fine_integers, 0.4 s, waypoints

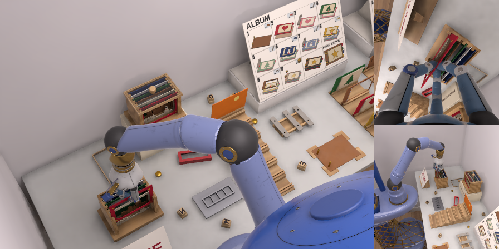R 482 173 180, -8 4 -100, 99 -11 -8, 0, tips 0 -8 146, 5 4 145, -6 4 145. Base. Camera -142 461 1424, 47 -37 -80, -63 -78 0
48205,17269,18044,-22785,-20420,556,0,0,-849,14648,521,411,14519,-587,402,14532,0,0,0

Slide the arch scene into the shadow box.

48241,17251,16978,-22792,-20420,544,0,0,450,13949,-810,-467,13547,775,-456,13548,1,-3,0
